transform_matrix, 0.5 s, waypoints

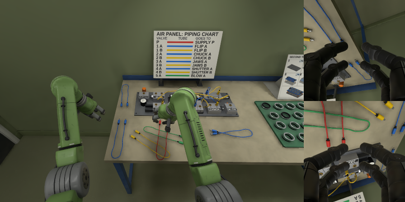R 568 -46 148, 37 25 -90, 4 96 28, 18, tips 18 -17 146, 18 17 146, -18 16 147, -18 -17 147. L 584 278 159, 28 -13 -95, 42 91 0, 21, tips 18 19 147, 18 -18 147, -18 -19 147, -18 18 147. Base. Head 0 46. Camera 114 1 741, 70 0 -72, 0 -100 0
right matrix: -0.929 0.038 0.368 0.568 0.138 0.958 0.249 -0.046 -0.343 0.283 -0.896 0.148; gripper: 0.018; thumb: 0.018 -0.017 0.146; index: 0.018 0.017 0.146; middle: -0.018 0.016 0.147; ring: -0.018 -0.017 0.147
left matrix: -0.863 0.421 0.280 0.584 0.401 0.907 -0.127 0.278 -0.307 0.003 -0.952 0.159; gripper: 0.021; thumb: 0.018 0.019 0.147; index: 0.018 -0.018 0.147; middle: -0.018 -0.019 0.147; ring: -0.018 0.018 0.147
base: 0.000 0.000 0.000
head: 0.000 0.798

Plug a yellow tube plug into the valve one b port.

right matrix: -0.782 0.464 0.416 0.570 0.615 0.680 0.398 -0.006 -0.098 0.567 -0.818 0.131; gripper: 0.019; index: 0.018 0.017 0.147; middle: -0.018 0.017 0.147
left gripper: 0.022; index: 0.018 -0.019 0.147; middle: -0.018 -0.018 0.147; ring: -0.018 0.019 0.147
